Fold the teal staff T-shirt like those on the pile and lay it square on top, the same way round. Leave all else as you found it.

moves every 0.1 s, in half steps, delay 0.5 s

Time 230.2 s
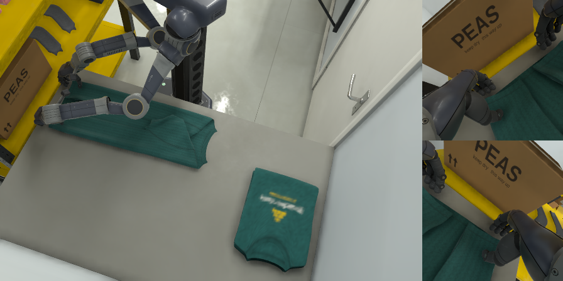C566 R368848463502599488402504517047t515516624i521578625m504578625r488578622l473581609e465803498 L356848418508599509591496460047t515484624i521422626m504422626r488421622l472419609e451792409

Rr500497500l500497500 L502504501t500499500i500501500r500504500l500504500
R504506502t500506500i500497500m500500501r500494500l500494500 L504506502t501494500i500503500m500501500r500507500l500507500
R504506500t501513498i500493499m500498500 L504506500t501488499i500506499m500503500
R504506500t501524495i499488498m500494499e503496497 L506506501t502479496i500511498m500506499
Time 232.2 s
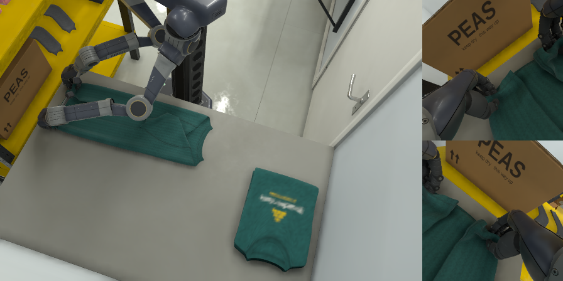C566 R370850462501599489402503517006t517540621i521560624m504562624r488560622l472561609e466803500 L358850418507599508592497460007t516460621i521439625m504438624r488440622l472438609e454793408

R506504501t503524488i500483494m500492498r500498500l500498500 L506504501t503477488m500508497r500503500l501502500
R506504501i500482493r500498500 L506504501t503476487i499518493m500509496r500503499l501502500
R506504501t503525487i499482493m501491497r500498500l500498500 L507504499r500503499l500502500
R506506501i498481493m501491497r500498500l501498500 L506504501i499519493m501509497
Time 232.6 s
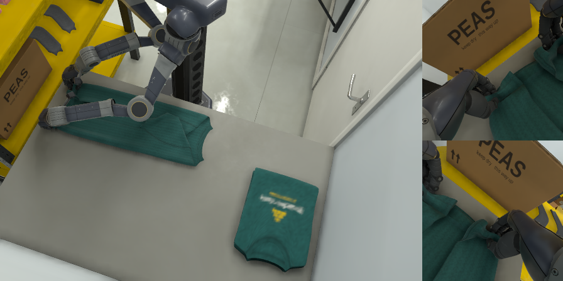C566 R371850462501599489402503517002t516542621i520560624m504560624r488558622l472560609e466802500 L359850418507599508592497460002t516457621i521441624m504440624r487441622l472440609e455794408

Rt502526487
Rm500491497 Lt503475487m501510497r500502500l500501500
Rt503527486i499481492m500490496r500498500l500499500 Li499519492
Ri499480492l500499500 Lt503474486r500503500l500501500
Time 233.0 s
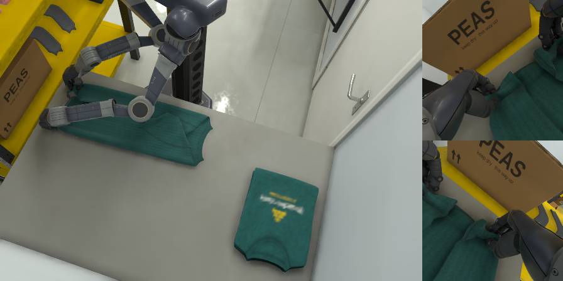C566 R372850462501599489402503517002t517543621i522559625m504559624r488556622l472558609e467802500 L360850417507599508592497460001t516457621i521440625m503440624r487443622l473442609e456794407

Lm501510496l500501500
Rl500499500 Lt503473486i497519492
hold
Rm500490496
Li497520492m500511496l500501500
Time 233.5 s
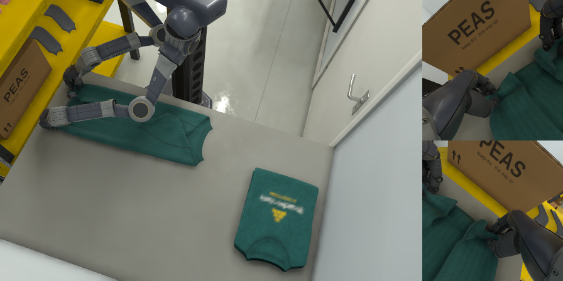C566 R372850461501599489401503517002t517543622i520559625m504559624r488554622l473556609e467802501 L360850417507599508592497460001t517457621i523441625m504441625r487445622l472444609e456794407

R504504502r500499499 L504502502
R504492502t503528485m501490496 L506492501
R504478502502500501500i500479491 L506478501500500500500t503472485r501502499
R506464501t503525487i500481492r500499500 L506464501i496520491m500512495l500501500
R509456500499500502500t501518492i497485494m501492497l500499500 L509456500501500503500
R511452500499498502500t499511496i494491497m500494498 L512450499i498521491r500502500
R513448499501498503500r500499500 L512446497501502503500t504475487i501519492m501510495
R517446497501500503500i499490497 L514444498501502503500t502482492i500515494m501508496e513482482
